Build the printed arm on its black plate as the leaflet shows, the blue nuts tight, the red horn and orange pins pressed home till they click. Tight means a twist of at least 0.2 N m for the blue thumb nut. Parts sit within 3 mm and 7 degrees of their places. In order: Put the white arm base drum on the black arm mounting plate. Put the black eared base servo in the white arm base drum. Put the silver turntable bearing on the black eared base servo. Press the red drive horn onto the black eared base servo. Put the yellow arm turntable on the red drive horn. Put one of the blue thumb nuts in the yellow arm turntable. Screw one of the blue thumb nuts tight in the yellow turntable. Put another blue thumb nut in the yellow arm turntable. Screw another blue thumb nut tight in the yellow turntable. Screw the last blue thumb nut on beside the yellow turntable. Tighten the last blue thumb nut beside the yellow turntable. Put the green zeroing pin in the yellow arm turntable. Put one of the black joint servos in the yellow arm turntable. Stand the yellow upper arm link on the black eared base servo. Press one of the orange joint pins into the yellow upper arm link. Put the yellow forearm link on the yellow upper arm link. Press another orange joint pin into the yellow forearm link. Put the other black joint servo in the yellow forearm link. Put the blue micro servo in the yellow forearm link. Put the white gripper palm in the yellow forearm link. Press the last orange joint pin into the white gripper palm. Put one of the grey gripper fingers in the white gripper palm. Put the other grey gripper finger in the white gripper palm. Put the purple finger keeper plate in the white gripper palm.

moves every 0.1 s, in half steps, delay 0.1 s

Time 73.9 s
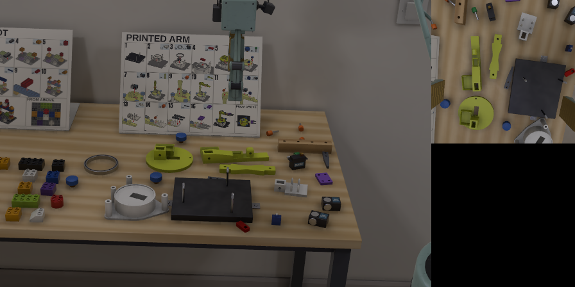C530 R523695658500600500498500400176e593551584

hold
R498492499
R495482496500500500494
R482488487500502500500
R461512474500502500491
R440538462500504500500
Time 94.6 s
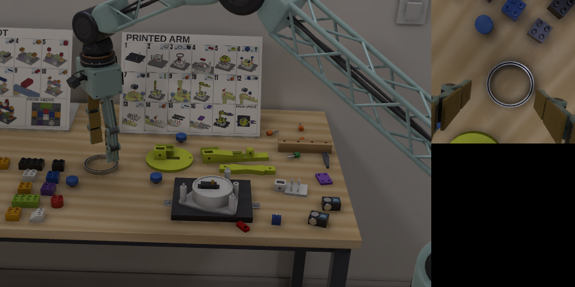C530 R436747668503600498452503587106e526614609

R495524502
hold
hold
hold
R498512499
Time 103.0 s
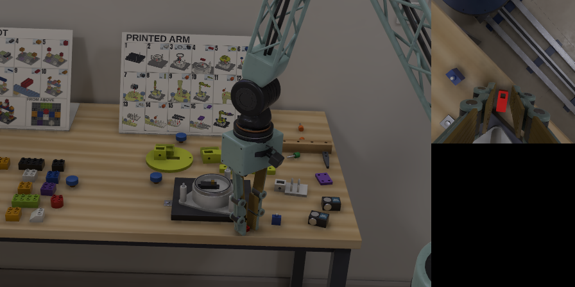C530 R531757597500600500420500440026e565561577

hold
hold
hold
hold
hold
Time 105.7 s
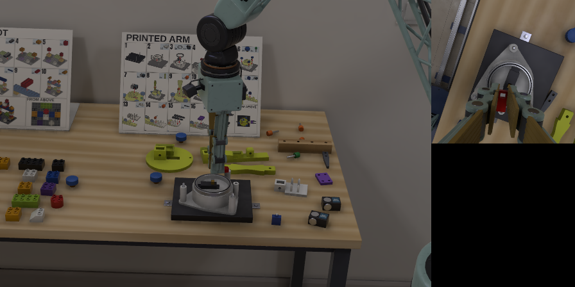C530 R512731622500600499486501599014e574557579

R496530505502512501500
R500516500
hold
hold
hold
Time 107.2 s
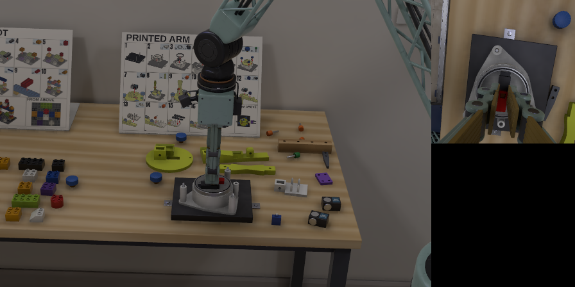C530 R510740624499600501502499600014e569561583

R500510500
R500514500
R500516500
hold
R500508500
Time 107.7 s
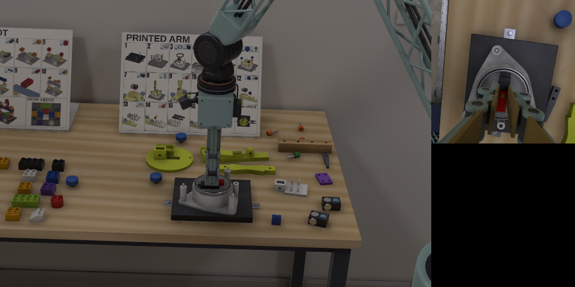C530 R510741624499600502502498600014e568561583

R500502500
R500496500
R500492500
hold
hold
hold
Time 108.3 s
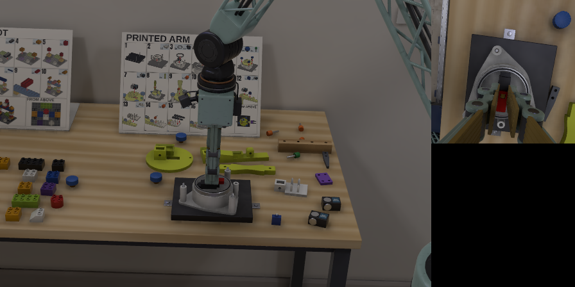C530 R510740624499600501502499600014e569561582

hold
R500504500
R500506500
R500506500499502502500
hold
R500500500502500501500
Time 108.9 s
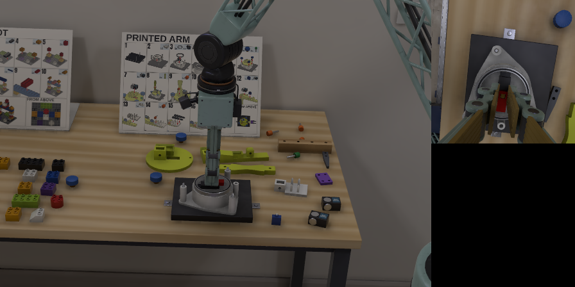C530 R510741624499600501503499600014e568561583

hold
R499500502500500500500
R499500502
hold
R500500500500500500510
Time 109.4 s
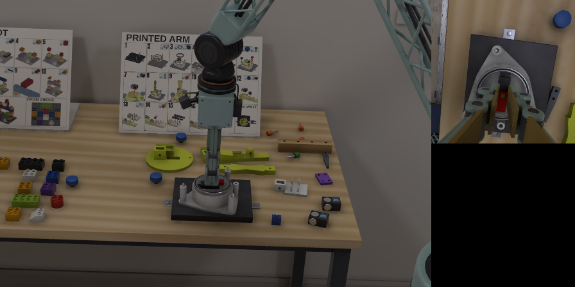C530 R510741624499600501503499600014e568561583

hold
hold
hold
hold
hold
R500484500
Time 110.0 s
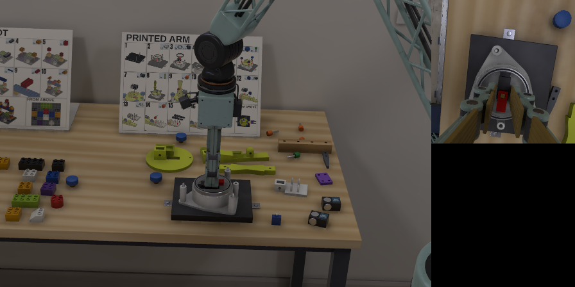C530 R510741624499600501503499600024e568561583

R498468504500498500500
R487452518500484500500
R474450539500468500505
R463470558501452498500
R453496571501442498508
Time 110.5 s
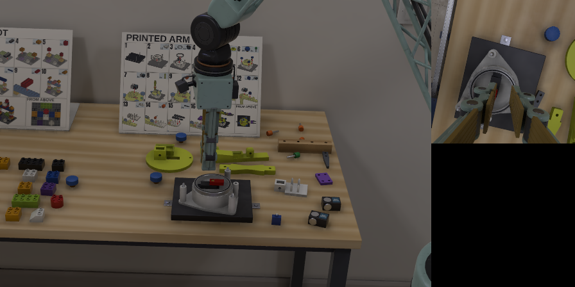C530 R506731630498600502486498599026e572559582

R446514577499436497500
R448516577501434498504
R448516577502434501500
R448516577502434501503
R449516580501436503500
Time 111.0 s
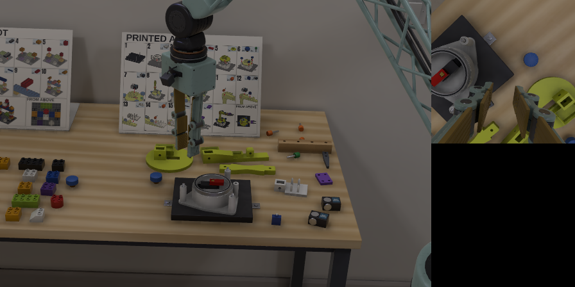C530 R493733651501600499431501572039e563570594

R449516580503436503504
R450516578503436503500
R449518576503436503503
R453526571504442502500
R460530559504450502500
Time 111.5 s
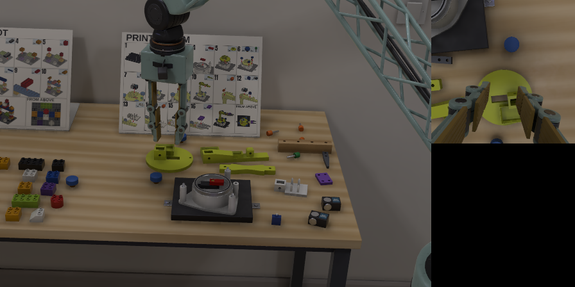C530 R479738672501600498402501520046e553585608

R475536537503470503500
R491536516503488503500
R497520501
hold
R501500498
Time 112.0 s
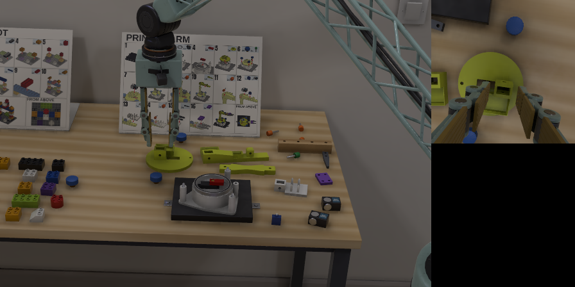C530 R475745679501600499400501500046e548595615

hold
R500502500
R500512500
R500524500
R500532500
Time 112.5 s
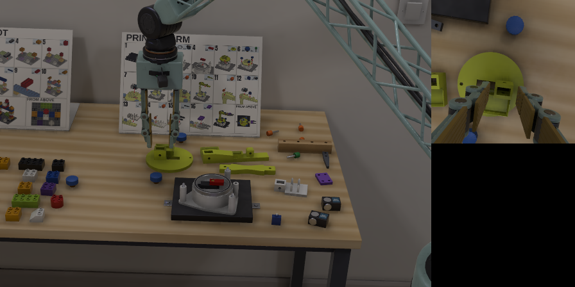C530 R475746679500600500400500500046e548594615

R500528500
R500516500
hold
hold
R500500500502500501472
